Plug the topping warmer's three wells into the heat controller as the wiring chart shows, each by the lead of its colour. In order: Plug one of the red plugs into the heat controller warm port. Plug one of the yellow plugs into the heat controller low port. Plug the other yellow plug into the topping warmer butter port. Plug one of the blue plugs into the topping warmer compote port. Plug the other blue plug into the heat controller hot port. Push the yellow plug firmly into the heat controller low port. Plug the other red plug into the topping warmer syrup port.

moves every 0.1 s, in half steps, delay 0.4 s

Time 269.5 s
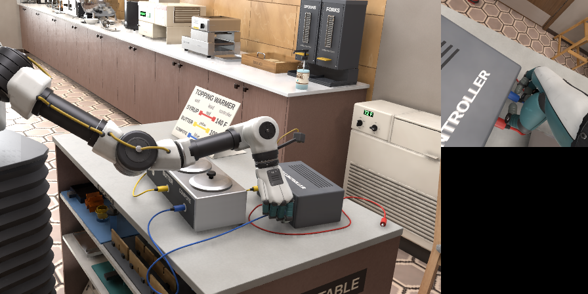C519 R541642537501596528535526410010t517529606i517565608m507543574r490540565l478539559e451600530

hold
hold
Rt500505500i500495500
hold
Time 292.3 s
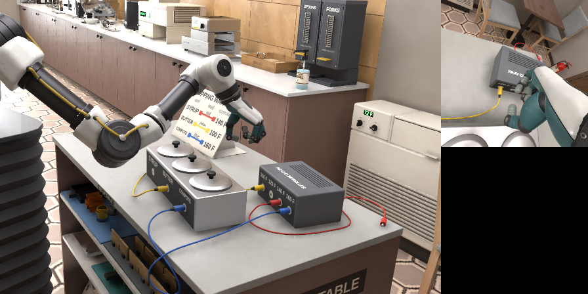C519 R519606571490599505599509507013t518527606i518567608m506543575r490540566l479539560e442592525

R490496501502462500500
R488496501504464500500
R490496501504464500500
R490496499504462498500
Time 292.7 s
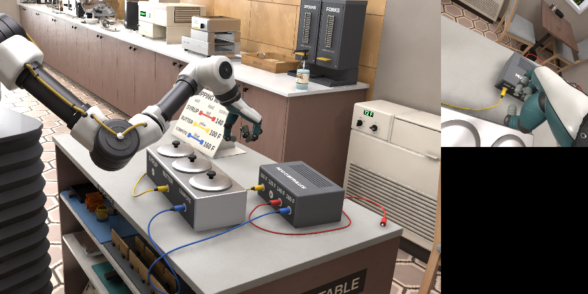C519 R517606571491600502594508533013t518527606i518567608m506543575r490540566l479539560e442590516

R492496499502462498500
R490496501502464498500
R490496501504464500500
R490496501504462500500
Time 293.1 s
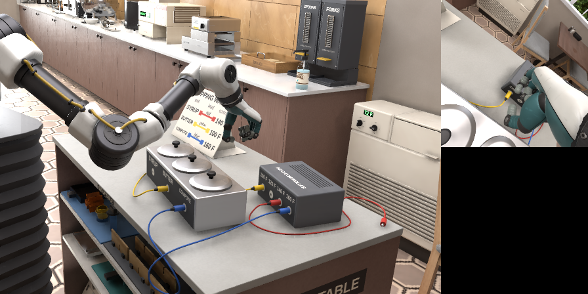C519 R516605571491600502582507557013t518527606i518567608m506543575r490540566l479539560e444586508

R490496499502462500500
R490496501502462500500
R490498501502464500500
R490496501504464498500
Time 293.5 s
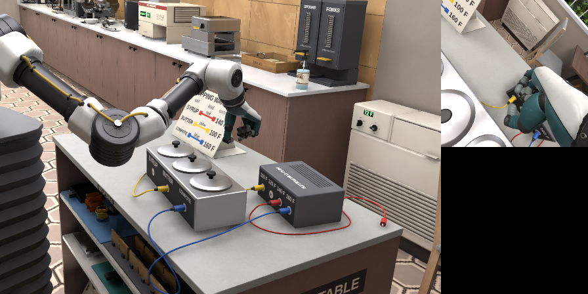C519 R514606571492600501564505577013t518527606i518567608m506543575r490540566l479539560e445581503

R488496501504462498500
R490496499502462500500
R490496501502462500500
R490496501502462500500
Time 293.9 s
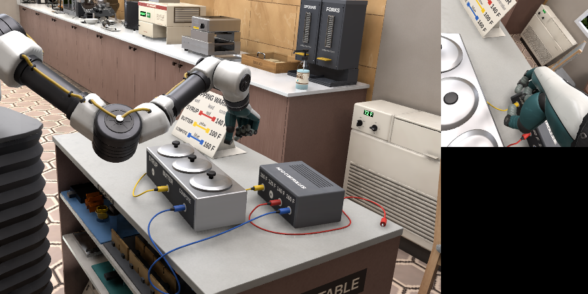C519 R513606571492600500542503591013t518527606i518567608m506543575r490540566l479539560e446578503

R488498501502462500500
R490498501502464500500
R492498501502478498500
R494496501
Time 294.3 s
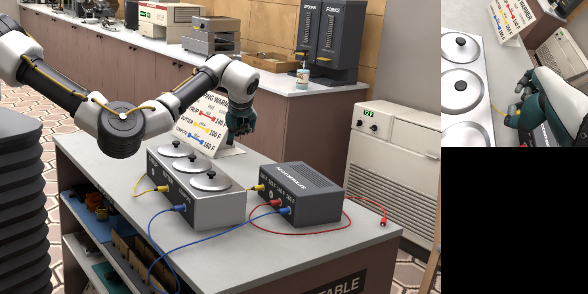C519 R511606571493600500516501599013t518527606i518567608m506543575r490540566l479539560e448577505

hold
hold
hold
hold
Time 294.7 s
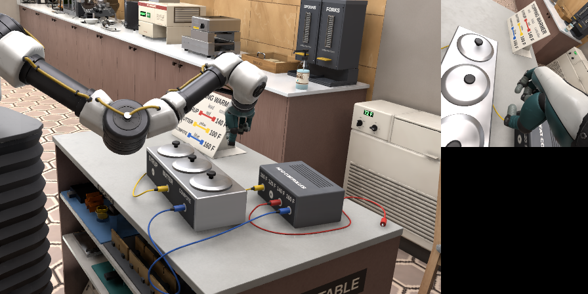C519 R510606572494600500496500600013t518527606i518567608m506543575r490540566l479539560e450578511

hold
R498498500
R498498498
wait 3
B500499500
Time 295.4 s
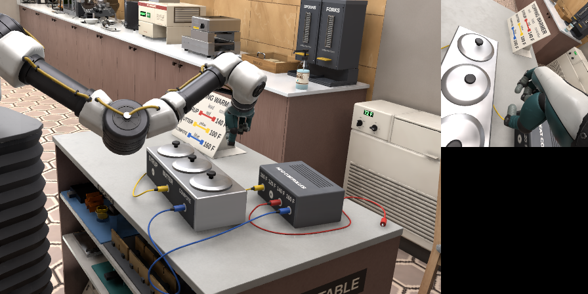C519 R510606571494600500496500600013t518527606i518567608m506543575r490540566l479539560e449577510

B498497501
B497495502
B495492502
R498496498 B493488503
B491484504
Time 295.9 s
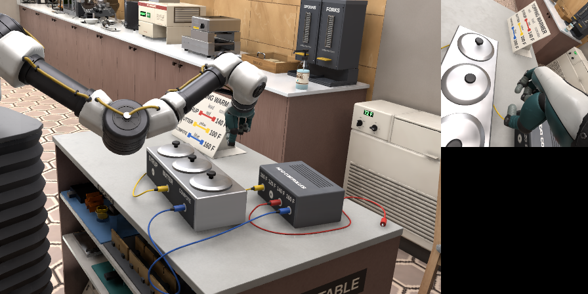C519 R510606571494600500496500600013t518527606i518567608m506543575r490540566l479539560e450577510

B489482505
B488479506
B486477507
B485474507
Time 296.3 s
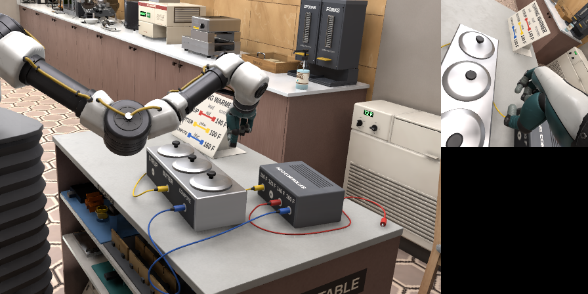C519 R511606569494600500496500600013t518527606i518567608m506543575r490540566l479539560e451577507

B484472507
B483469508
B481468509
B480466510
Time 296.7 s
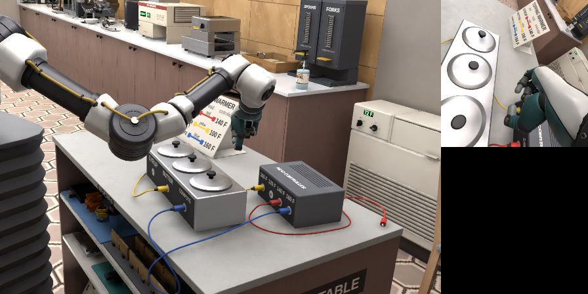C519 R515606562494600500494500600013t518527606i518567608m506543575r490540566l479539560e455577500

B479464510
B478462510
B477461510
B477460511
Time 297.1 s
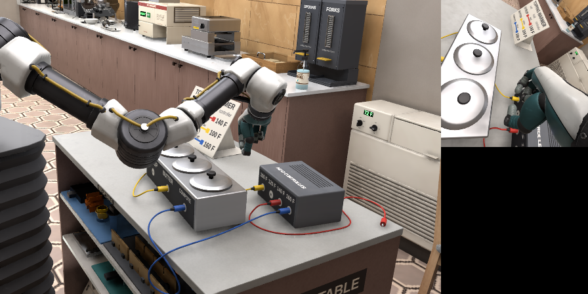C519 R519606553494600500492500600013t518527606i518567608m506543575r490540566l479539560e461577489

B477460511
B477459511
B476459511
B476459511
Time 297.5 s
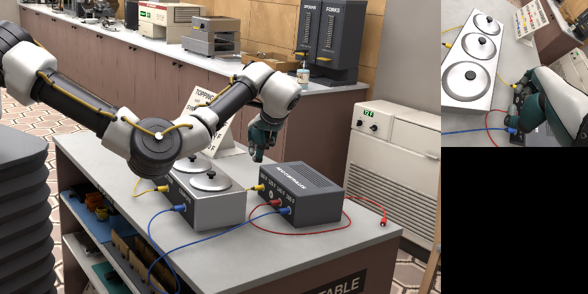C519 R525606541494600499489500599013t518527606i518567608m506543575r490540566l479539560e469577476

B476459511
B476459511
B477460511
B478461511
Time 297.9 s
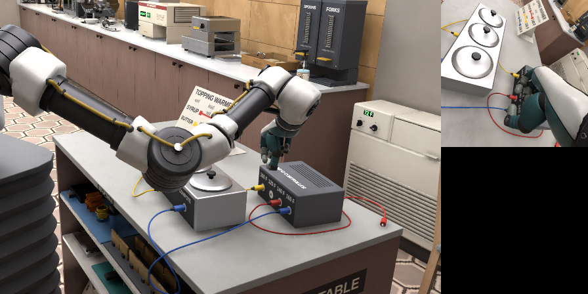C519 R532606529494600499485500599013t518527606i518567608m506543575r490540566l479539560e478577462

B478461511
B479464510
B480465509
B481467509
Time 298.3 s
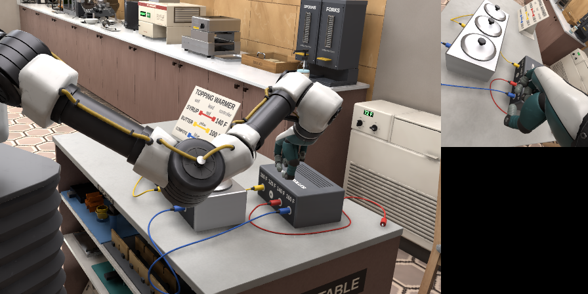C519 R540606516494600499482500598013t518527606i518567608m506543575r490540566l479539560e488577448

B482469509
B483471508
B484473507
B486476506
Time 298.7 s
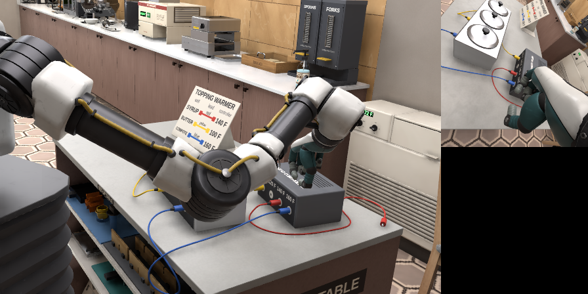C519 R547606506494600499480500598013t518527606i518567608m506543575r490540566l479539560e497577436

B488479506
B489481505
B490484505
B492487504
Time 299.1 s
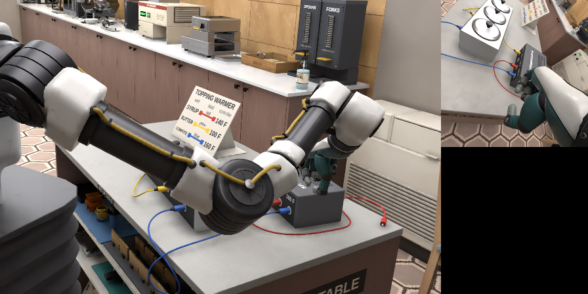C519 R553606497494600499477500597013t518527606i518567608m506543575r490540566l479539560e505578426

B495490503
B496493502
hold
B499498501
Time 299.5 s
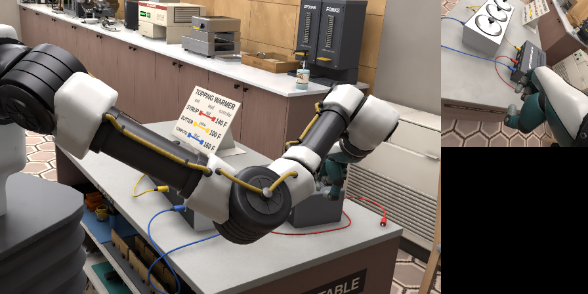C519 R557606492494600499476500597013t518527606i518567608m506543575r490540566l479539560e510578419

B498496502
B496493505
B493489509
B491484512
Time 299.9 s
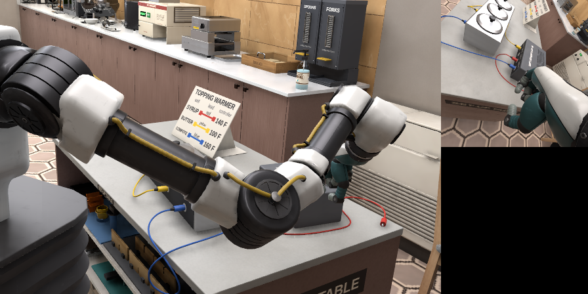C519 R558606490494600499475500597013t518527606i518567608m506543575r490540566l479539560e512578417

B489479515
B487476517
B486474519
B484470522
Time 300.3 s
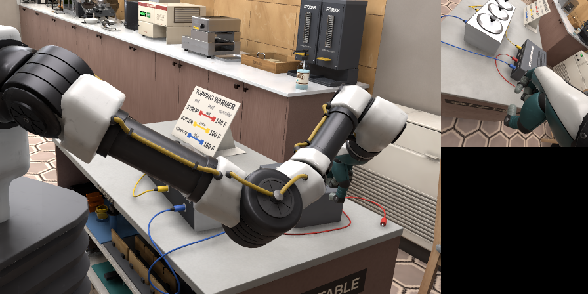C519 R559606490494600498474500596013t518527606i518567608m506543575r490540566l479539560e514577416

B482467524
B481465525
B480463527
B480462528
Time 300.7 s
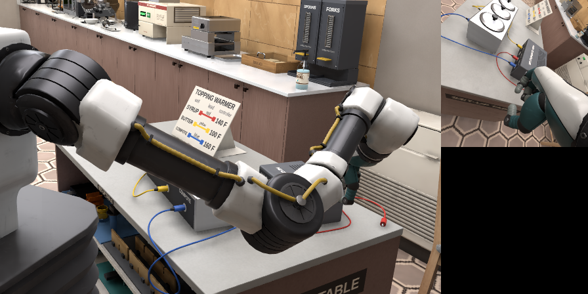C519 R563606488494600498469500595013t518527606i518567608m506543575r490540566l479539560e521577413

B479460529
B479460529
B478459530
B478460529
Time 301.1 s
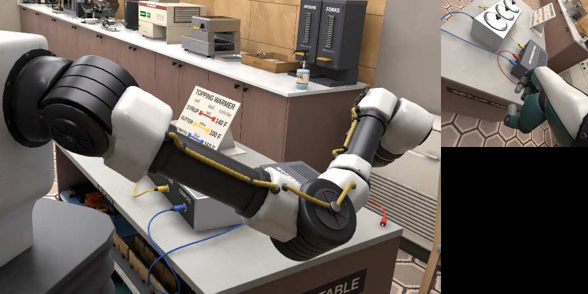C519 R568606486494600498462500593013t518527606i518567608m506543575r490540566l479539560e532577409

B478461529
B479462528
B481463527
B482465526
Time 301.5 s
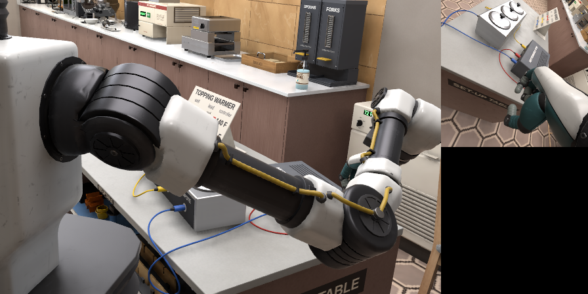C519 R574606486494600497455500589013t518527606i518567608m506543575r490540566l479539560e544577405

B483468524
B484470521
B485473519
B487477517
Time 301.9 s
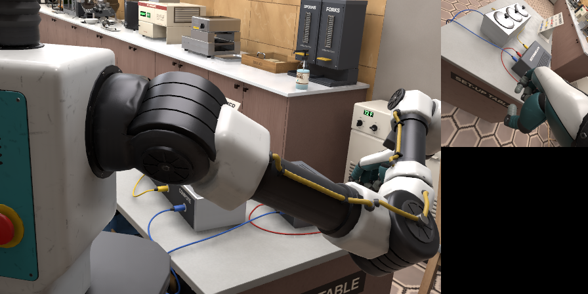C519 R580606484495600497447500585013t518527606i518567608m506543575r490540566l479539560e557578402

B489481515
B491484512
B493488509
B496492505
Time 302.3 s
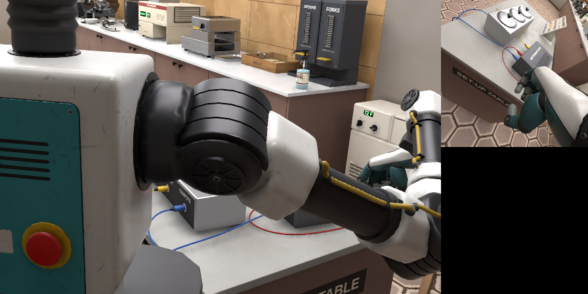C519 R585606484495600496442500582013t518527606i518567608m506543575r490540566l479539560e567578400

hold
B500497502
B500493506
B500487510
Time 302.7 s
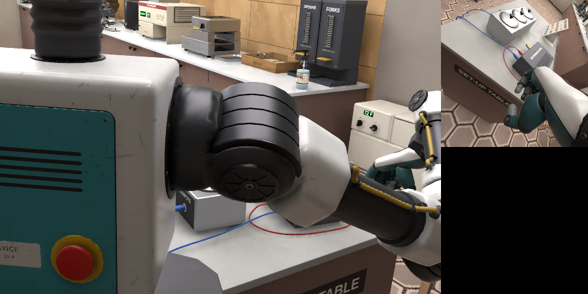C519 R587606484495600496439500579013t518527606i518567608m506543575r490540566l479539560e573578400

B500481515
B500475519
B500470523
B500465526
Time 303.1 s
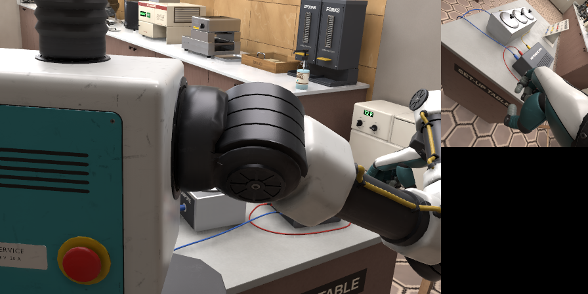C519 R587606485495600496438500579013t518527606i518567608m506543575r490540566l479539560e574578400

B501461530
B501457533
B501454536
B501452537
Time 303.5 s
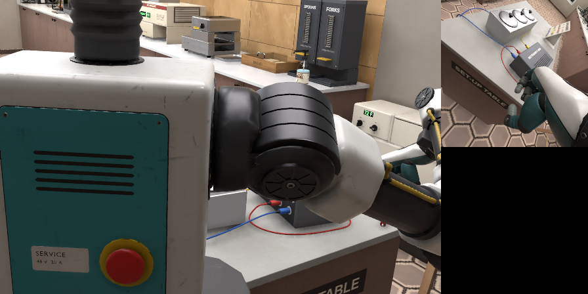C519 R592606491495600496434500576013t518527606i518567608m506543575r490540566l479539560e583577406

B501449539
B501448539
B501447540
B502448539
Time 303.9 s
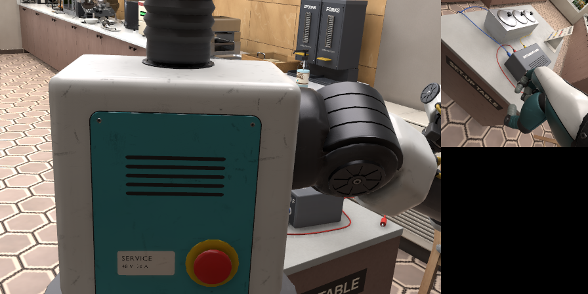C519 R598606502496600495428500569013t518527606i518567608m506543575r490540566l479539560e596577416

B502449540
B501451538
B501453536
B501455534
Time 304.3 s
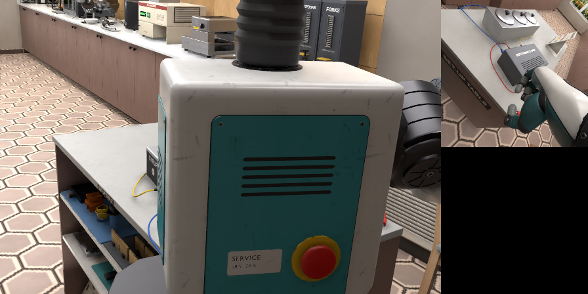C519 R604606516496600495420500561013t518527606i518567608m506543575r490540566l479539560e612577430

B501459531
B500463528
B500468525
B500473521
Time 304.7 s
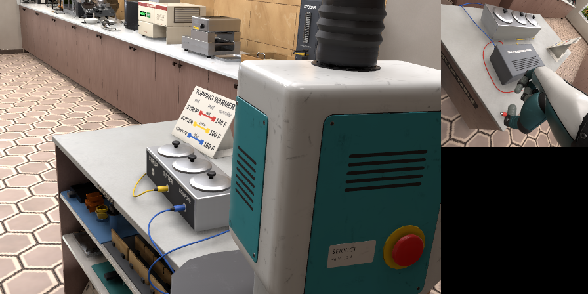C519 R608606530497600495414500551013t518527606i518567608m506543575r490540566l479539560e626578446

B500479517
B500484512
B500490508
hold
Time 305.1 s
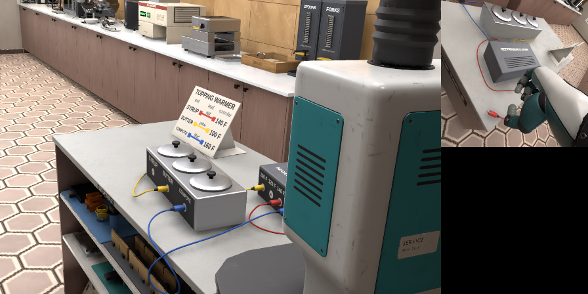C519 R610606541497600494410500544013t518527606i518567608m506543575r490540566l479539560e635578459

hold
hold
hold
hold
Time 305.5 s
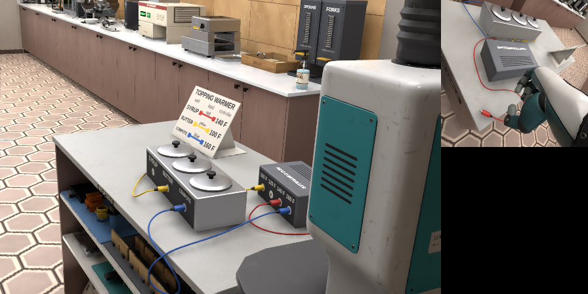C519 R611606546497600494409500541013t518527606i518567608m506543575r490540566l479539560e638578465

hold
hold
hold
hold
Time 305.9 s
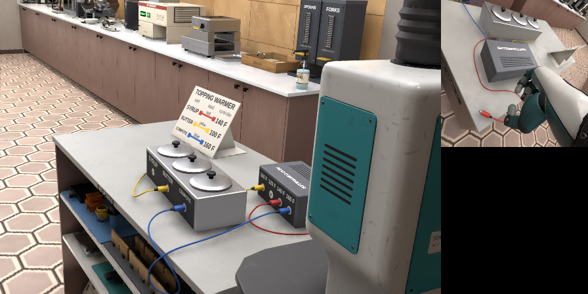C519 R610606546497600494409500540013t518527606i518567608m506543575r490540566l479539560e638578465

R503532494
R509568491
R509586489
R507576491
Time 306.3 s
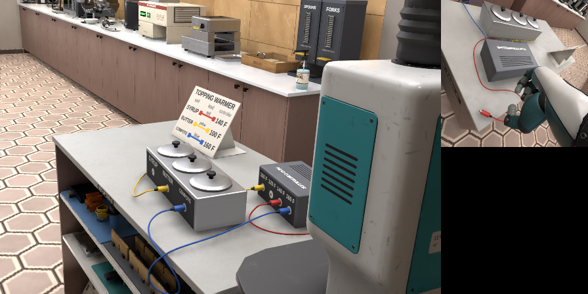C519 R611606546497600494409500540013t518527606i518567608m506543575r490540566l479539560e638577465

R505570491500502500500
R503564494
R502558496
R498556496500500500500
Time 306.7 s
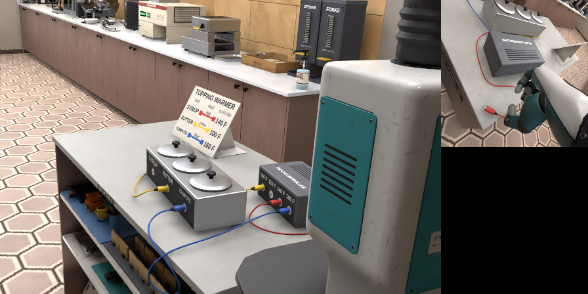C519 R612617545497600494409500540013t518527606i518567608m506543575r490540566l479539560e639581462

R498550496
R498546496
R500538496
R498534496
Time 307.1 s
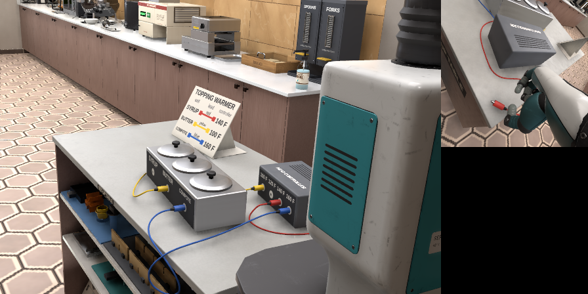C519 R613632545497600494409500541013t518527606i518567608m506543575r490540566l479539560e636586461

R498528496
R496522496
R498514496
R500510496
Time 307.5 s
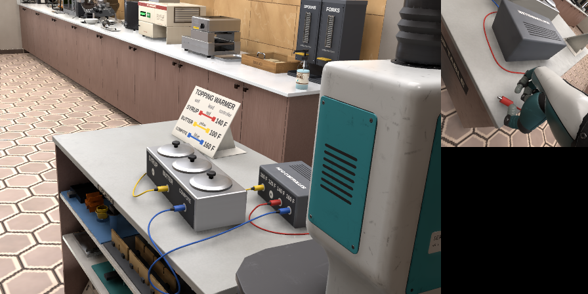C519 R613642544497600493409500541013t518527606i518567608m506543575r490540566l479539560e632589461

R500506496
hold
R498496498
hold
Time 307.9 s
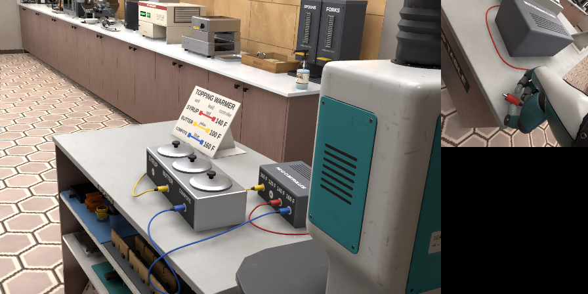C519 R613648544497600493409500541013t518527606i518567608m506543575r490540566l479539560e630590461

hold
hold
R500498500
R500498502
R500500502
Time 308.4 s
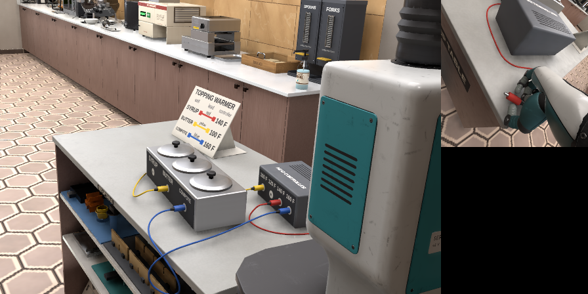C519 R613649544497600494409500541013t518527606i518567608m506543575r490540566l479539560e629591461

R500502500
R500502498
hold
Ri499501500
hold
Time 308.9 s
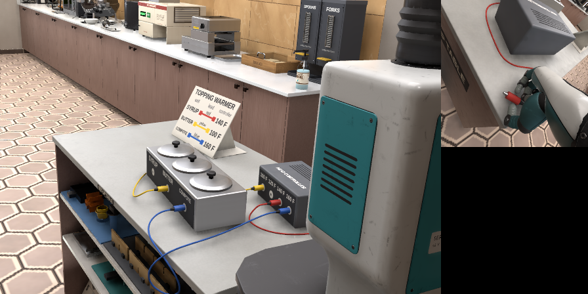C519 R613649545497600494409500541013t518527606i518567608m506543575r490540566l479539560e628590462

Rt499500501
Rt500505501i501496501
hold
Ri501495500
Ri500495500
Rt500502500i500495500
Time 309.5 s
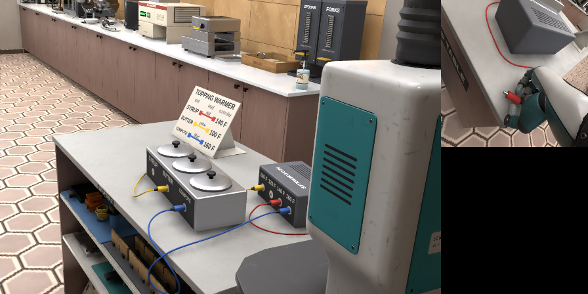C519 R613650545497600494409500541013t518527606i517567607m506543575r490540566l479539560e628590463

Rt500498500i500495500
Rt500497500i500498500
Rt500501499i500499499m500500499r500500499
Rt500505499i500498499m500500497r500500497l500500497
